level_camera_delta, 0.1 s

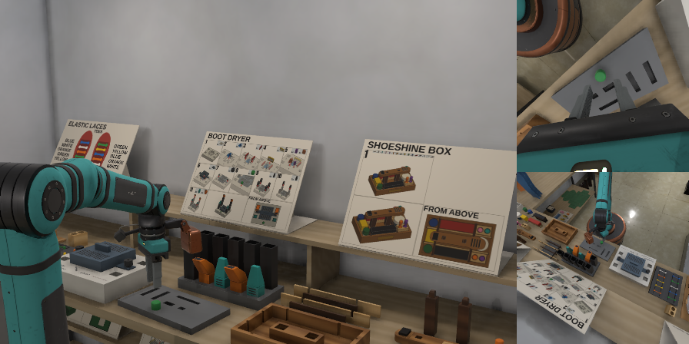R -281 583 1455, 0 100 0, -50 0 87, 40. Camera 1461, 0 19 98, 100 0 0

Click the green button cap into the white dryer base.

R503531495500500500500
